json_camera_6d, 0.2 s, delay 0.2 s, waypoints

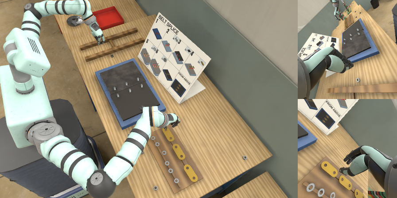R 91 120 1021, 1 56 83, 90 -37 24, 21, tips 12 22 105, 17 56 105, 3 56 105. L -276 -314 1270, -1 56 83, -78 -53 34, 0, tips 11 -40 102, 18 -37 104, 3 -41 105. Base. Camera 1887, 0 -55 -83
{"right": {"position": [0.091, 0.120, 1.021], "rotation": [-0.442, -0.739, 0.508, 0.897, -0.371, 0.241], "gripper": 0.021, "thumb": [0.012, 0.022, 0.105], "index": [0.017, 0.056, 0.105], "middle": [0.003, 0.056, 0.105]}, "left": {"position": [-0.276, -0.314, 1.270], "rotation": [-0.629, 0.643, -0.438, -0.777, -0.528, 0.341], "gripper": 0.000, "thumb": [0.011, -0.040, 0.102], "index": [0.018, -0.037, 0.104], "middle": [0.003, -0.041, 0.105]}, "base": [0.000, 0.000, 0.000]}

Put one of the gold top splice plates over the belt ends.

{"right": {"position": [0.097, 0.126, 1.022], "rotation": [-0.447, -0.743, 0.498, 0.894, -0.374, 0.246], "gripper": 0.021, "thumb": [0.013, 0.022, 0.105], "index": [0.017, 0.056, 0.105], "middle": [0.003, 0.056, 0.104]}, "left": {"position": [-0.270, -0.310, 1.267], "rotation": [-0.622, 0.646, -0.442, -0.783, -0.524, 0.335], "gripper": 0.000, "thumb": [0.014, -0.047, 0.099], "index": [0.017, -0.033, 0.102], "middle": [0.004, -0.036, 0.102]}, "base": [-0.003, 0.005, 0.004]}
